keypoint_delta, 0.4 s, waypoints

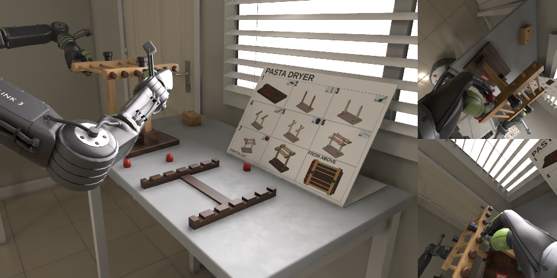R -185 148 1001, -66 1 75, 75 1 66, 0, tips 15 46 123, 23 51 126, 5 49 124, -10 43 56, -22 42 51. L -426 146 1266, 65 1 -76, -12 -99 -12, 13, tips 14 -32 124, 23 -61 125, 6 -60 125, -10 -43 56, -22 -41 51. Base. Camera 401, 0 33 95, 100 0 0

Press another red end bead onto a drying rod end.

R496499501t502515493i498490496m501493496r500500500l500500500 L514500488501513501498487498t501483495i499509497m501509497r500501500l500500500 B500500500
